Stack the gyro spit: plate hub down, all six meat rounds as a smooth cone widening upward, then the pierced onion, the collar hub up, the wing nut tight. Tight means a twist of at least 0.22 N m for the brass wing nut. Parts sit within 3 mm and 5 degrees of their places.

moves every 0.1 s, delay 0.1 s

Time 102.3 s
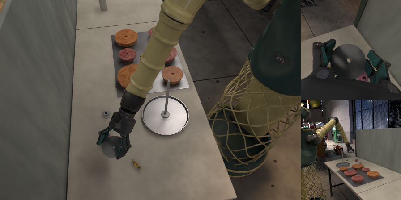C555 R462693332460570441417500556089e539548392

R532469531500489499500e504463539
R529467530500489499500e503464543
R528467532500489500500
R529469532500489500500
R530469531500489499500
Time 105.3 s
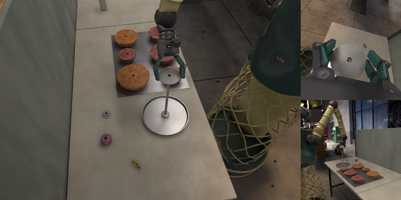C555 R519659391508571430401500488089e552507458

hold
hold
hold
hold
R500507499
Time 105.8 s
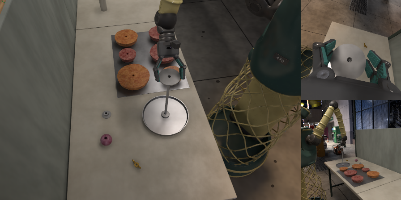C555 R519660391508571430401500488089e551507458

R500516499
R500525499
R501531500
R500538500
R499545500
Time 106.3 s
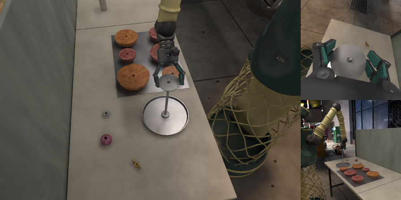C555 R519670391508571430401500488089e540515457

R499550500
R498550500
R499550499
R499550499
R500550500e471549485
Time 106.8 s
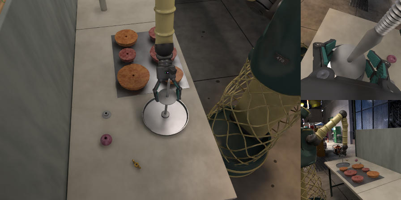C555 R519697391508571430401500488088e519538451

R500548500e474548488
R499543500
R498535500
R498526499
R498517499
